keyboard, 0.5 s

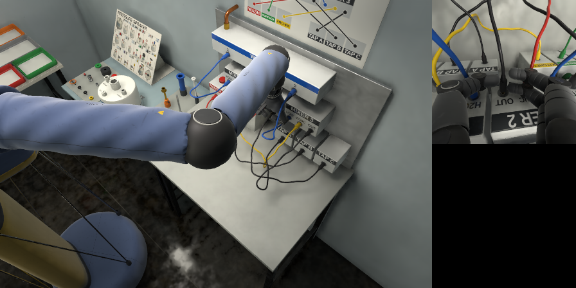R 162 941 836, 8 96 25, -67 -14 73, 14, tips 0 -19 158, 15 17 160, -15 17 160. Base. Camera 1961, -5 80 60, 100 6 0

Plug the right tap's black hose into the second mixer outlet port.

> d1 f1
